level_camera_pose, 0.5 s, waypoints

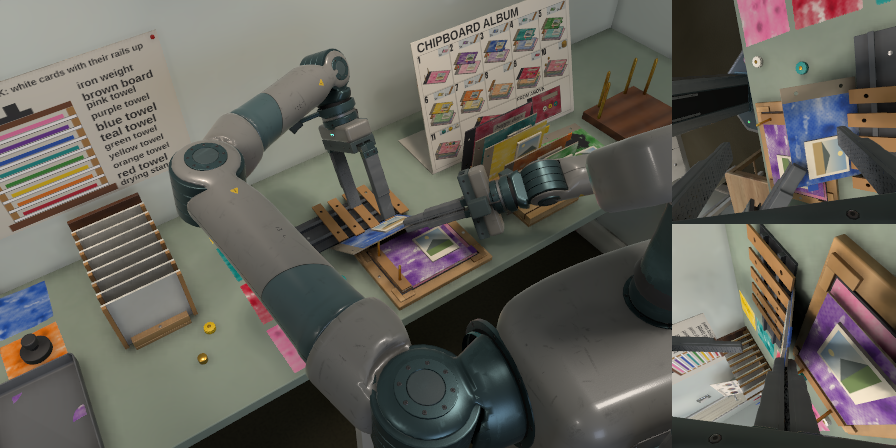R 86 894 822, -92 40 3, 32 78 -53, 1. L 6 827 811, 26 85 -45, -43 52 74, 128. Camera 966, -5 73 68, 100 7 0
R522724456408540503532578447001 L502707453526585455457552574128

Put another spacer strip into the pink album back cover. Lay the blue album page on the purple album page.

R523721453409541503533577446000
